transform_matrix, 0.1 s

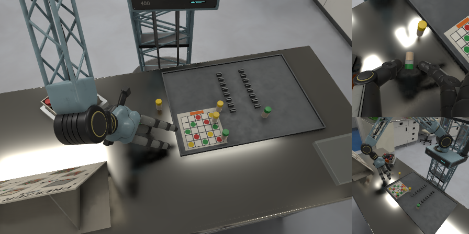R 639 -82 918, -50 28 -82, 49 87 0, 34, tips 0 -30 176, 30 125 157, 0 28 178, -30 124 157. Camera 1022 30 1583, -51 2 -86, 4 100 0
matrix: -0.716 0.491 -0.496 0.639 0.405 0.871 0.278 -0.082 0.568 -0.001 -0.823 0.918; gripper: 0.034; thumb: 0.000 -0.030 0.176; index: 0.030 0.125 0.157; middle: 0.000 0.028 0.178; ring: -0.030 0.124 0.157

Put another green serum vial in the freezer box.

matrix: -0.718 0.491 -0.493 0.639 0.405 0.871 0.278 -0.082 0.566 0.000 -0.824 0.904; ring: -0.030 0.125 0.157
